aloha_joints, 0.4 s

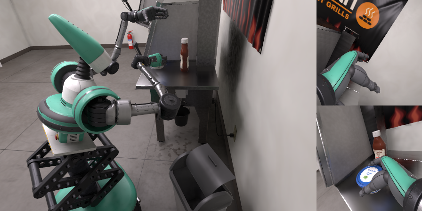R joints 101 25 -66 116 22 -79 122, 620 83 943, 47 70 -54, 88 -44 20, 92, tips 14 -7 125, 20 96 127, 3 105 125, -13 96 122, -28 98 106. L joints 101 19 -17 87 84 -65 56, 612 26 1208, -13 -97 -19, -93 19 -31, 96, tips 15 12 123, 21 -106 124, 4 -106 125, -13 -107 122, -28 -104 102. Torso joints 62. Camera -41 -890 1386, 46 69 -55, 80 -59 -7
[1.759, 0.334, -0.289, 1.513, 1.467, -1.140, 0.969, 1.00, 0.015, 0.012, 0.123, 0.021, -0.106, 0.124, 0.004, -0.106, 0.125, -0.013, -0.107, 0.122, -0.028, -0.104, 0.102, 1.758, 0.434, -1.151, 2.024, 0.380, -1.384, 2.133, 0.96, 0.014, -0.007, 0.125, 0.020, 0.096, 0.127, 0.003, 0.105, 0.125, -0.013, 0.096, 0.122, -0.028, 0.098, 0.106, 0.062]

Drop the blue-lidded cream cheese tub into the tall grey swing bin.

[1.759, 0.334, -0.290, 1.513, 1.466, -1.140, 0.970, 1.00, 0.015, 0.012, 0.123, 0.021, -0.106, 0.124, 0.004, -0.106, 0.125, -0.013, -0.107, 0.122, -0.028, -0.104, 0.102, 1.988, 0.531, -1.363, 2.058, 0.467, -1.355, 2.312, 0.79, 0.013, 0.005, 0.127, 0.019, 0.095, 0.127, 0.004, 0.095, 0.126, -0.012, 0.093, 0.122, -0.027, 0.098, 0.106, 0.063]
